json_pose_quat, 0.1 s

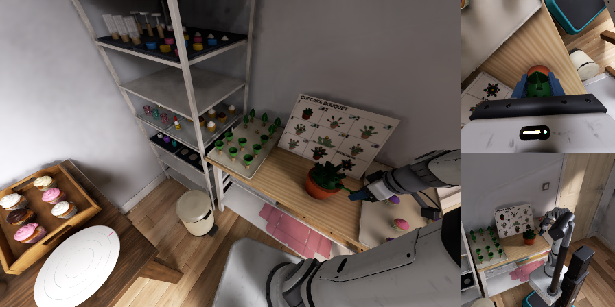R 395 -152 146, 17 18 -97, -71 71 1, 41. Base. Camera -2 177 641, 64 23 -74, 34 -94 0
{"arm": {"position": [0.395, -0.152, 0.146], "rotation": [0.115, -0.380, 0.916, 0.052], "gripper": 0.041}, "base": [0.000, 0.000, 0.000]}

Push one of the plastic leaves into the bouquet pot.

{"arm": {"position": [0.399, -0.147, 0.143], "gripper": 0.031}}
